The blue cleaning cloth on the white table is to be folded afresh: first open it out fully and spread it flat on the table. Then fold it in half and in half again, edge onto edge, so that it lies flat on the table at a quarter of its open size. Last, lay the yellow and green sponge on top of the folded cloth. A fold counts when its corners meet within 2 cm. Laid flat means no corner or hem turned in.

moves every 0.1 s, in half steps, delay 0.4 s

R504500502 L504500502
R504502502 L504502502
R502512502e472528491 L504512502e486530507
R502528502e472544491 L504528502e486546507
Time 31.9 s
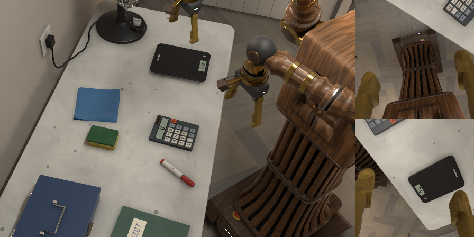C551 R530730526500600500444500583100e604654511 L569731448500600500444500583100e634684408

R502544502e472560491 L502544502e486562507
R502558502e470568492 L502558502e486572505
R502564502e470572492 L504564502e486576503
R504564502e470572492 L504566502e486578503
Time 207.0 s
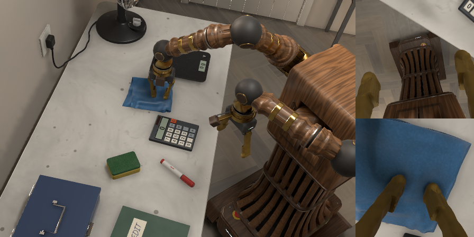C551 R516807527500600500599500486027e577707507 L569767448500600500444500583100e634720408

R502500502
hold
R502500502500500500500
hold
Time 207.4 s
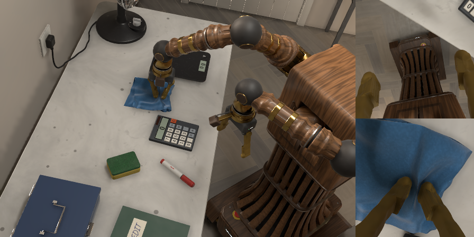C551 R516807526501600500599499486007e577708507 L569767448500600500444500583100e634720408

hold
hold
hold
hold
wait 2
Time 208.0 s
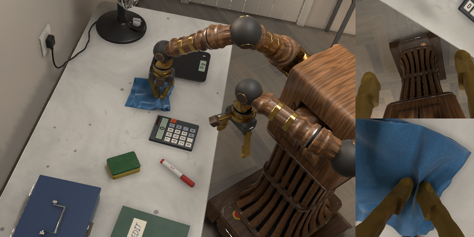C551 R516807526500600500599500486007e577707507 L569767448500600500444500583100e634720408

hold
hold
hold
hold
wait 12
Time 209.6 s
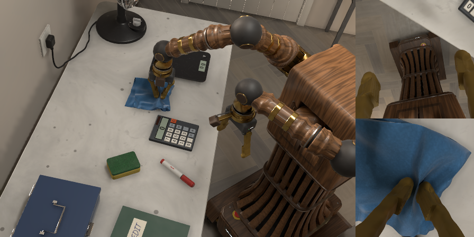C551 R516807526500600500599500486007e577708507 L569767448500600500444500583100e634720408

hold
hold
hold
hold
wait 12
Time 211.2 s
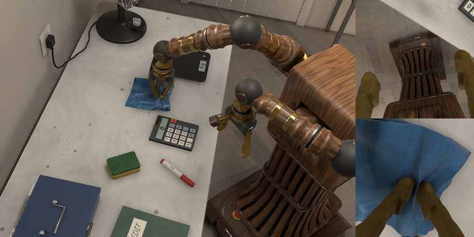C551 R516807526500600500599500486007e577708507 L569767448500600500444500583100e634720408

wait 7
R504488502
R504476502
R508462502
R508456500500500500495
R508466500
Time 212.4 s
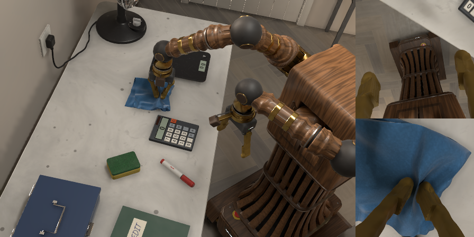C551 R516807526500600500599500486007e577707507 L569767448500600500444500583100e634720408

hold
R504492502
hold
hold
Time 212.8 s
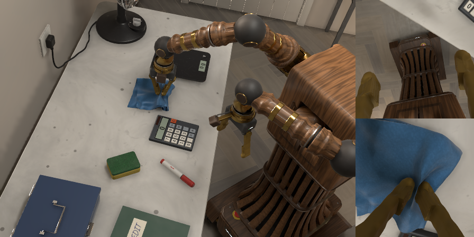C551 R517801526500600500599500486004e580705507 L569767448500600500444500583100e634720408

hold
hold
hold
hold
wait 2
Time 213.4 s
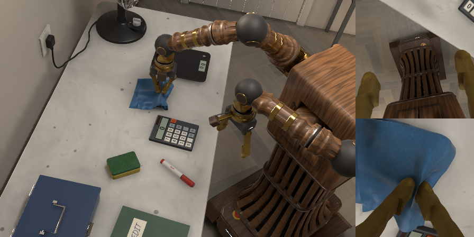C551 R517800526500600500599500486004e581704507 L569767448500600500444500583100e634720408

hold
hold
hold
hold
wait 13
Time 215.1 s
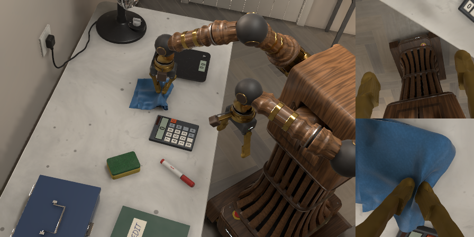C551 R517800526500600500599500486004e581704507 L569767448500600500444500583100e634720408

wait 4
R510512501
R516526499
R518536499
R514532499
R510524501
R506514502500500502510
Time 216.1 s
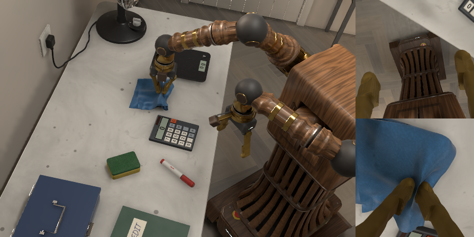C551 R518802526501600500599500486004e581705507 L569767448500600500444500583100e634720408

R504506502500500502505
hold
R502500500500500500500
hold
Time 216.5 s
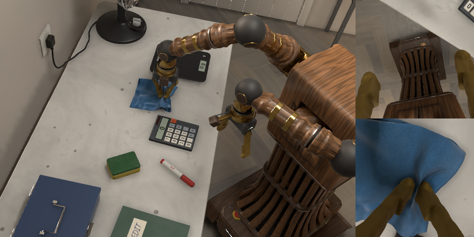C551 R520806526500600500599500486005e580706507 L569767448500600500444500583100e634720408

hold
R502498502
hold
R502496502
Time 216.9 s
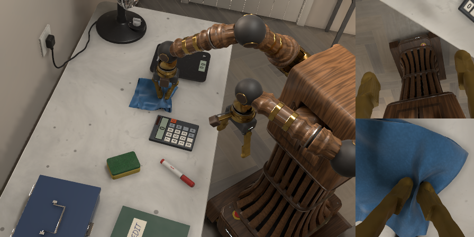C551 R520807526500600501599500486008e580706506 L569767448500600500444500583100e634720408

hold
R502496502500500500495
hold
hold
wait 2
